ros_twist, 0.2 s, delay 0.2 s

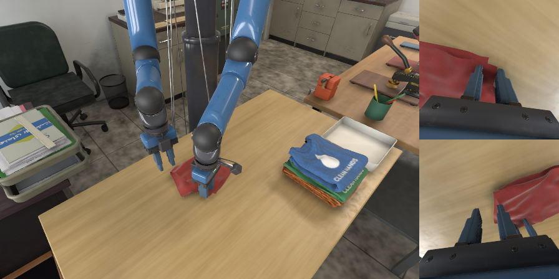R 495 -118 81, 11 8 -99, -53 85 1, 30. L 551 11 14, -1 0 -100, 87 -50 0, 26. Base. Camera 1023 4 650, -75 3 -66, 3 100 0

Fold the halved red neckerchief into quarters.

right_twist: {linear: {x: 0.000, y: 0.000, z: 0.000}, angular: {x: 0.00, y: 0.00, z: 0.00}}
right_gripper: {position: 0.029}
left_twist: {linear: {x: -0.010, y: 0.005, z: 0.000}, angular: {x: -0.01, y: -0.03, z: -0.04}}
left_gripper: {position: 0.016}
cmd_vel: {linear: {x: 0.000, y: 0.000}, angular: {z: 0.00}}
